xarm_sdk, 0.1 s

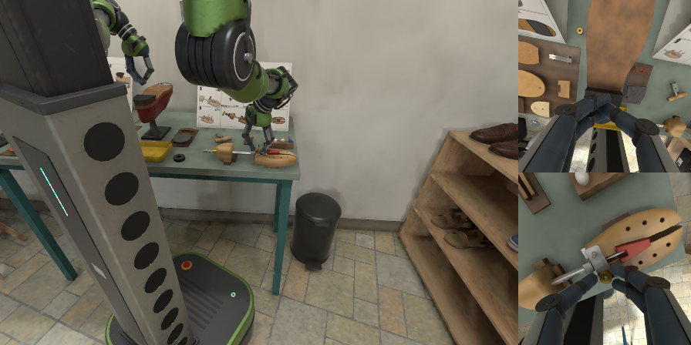R 358 -117 860, 0 0 -100, 12 -99 0, 19, tips 0 -19 146, 12 17 147, -12 17 146. L 310 366 1027, 0 0 -100, 54 -84 0, 0, tips 0 0 142, 12 0 145, -12 -2 145. Base. Camera -292 -503 1265, 72 42 -56, 52 -86 2
right.set_servo_cartesian([358.0, -116.8, 859.9, 179.8, -0.2, 6.9])
right.set_gripper_position(127)
right.move_thumb(0.0, -18.8, 145.9)
right.move_index(11.5, 16.9, 146.9)
right.move_middle(-11.5, 17.2, 146.5)
left.set_servo_cartesian([310.3, 366.4, 1026.9, 180.0, 0.1, 32.5])
left.set_gripper_position(0)
left.move_thumb(0.0, 0.3, 142.3)
left.move_index(11.5, -0.5, 144.9)
left.move_middle(-11.5, -1.5, 144.6)
base.move(0.0, 0.0, 0.0)

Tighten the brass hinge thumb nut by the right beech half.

right.set_servo_cartesian([357.9, -116.7, 860.4, 179.8, -0.1, 24.4])
right.set_gripper_position(124)
right.move_thumb(0.0, -18.7, 145.9)
right.move_index(11.5, 17.1, 146.9)
right.move_middle(-11.5, 17.0, 146.4)
left.set_servo_cartesian([310.2, 366.4, 1027.0, 180.0, 0.1, 32.5])
left.set_gripper_position(4)
left.move_thumb(0.0, -19.2, 129.6)
left.move_index(11.5, 16.8, 135.2)
left.move_middle(-11.5, 14.9, 135.6)
base.move(0.0, -0.2, 0.0)
